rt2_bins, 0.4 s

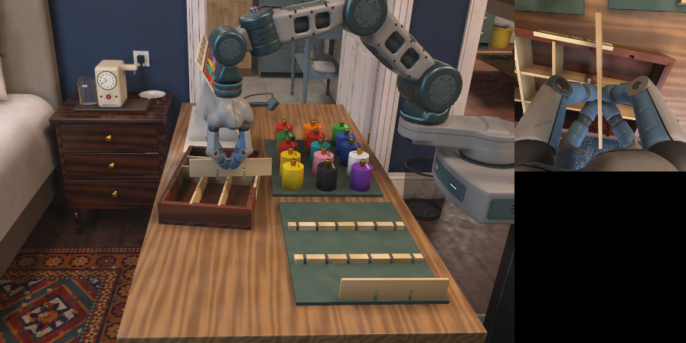R 689 60 110, -2 -2 -100, 67 74 -3, 7, tips 0 -14 155, 12 0 154, 0 12 154, -13 0 155. Base. Camera 684 1111 585, -5 -90 -43, -100 4 2

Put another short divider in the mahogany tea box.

0 155 110 119 127 128 97 254 128 128 128 128 128 128 127 128 128 128 128 128 128 128 128
